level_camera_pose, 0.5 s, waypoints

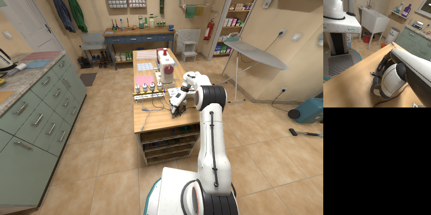R 144 684 551, 14 97 -21, -83 0 -55, 12, tips 24 43 154, 25 90 157, 9 61 105, -14 57 94, -30 56 84. Camera 686, 0 74 68, 100 0 0
R536671388514597479417500445012t500500500i500500500m500500500r500500500l500500500

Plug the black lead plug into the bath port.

R536673388514597479417500445012
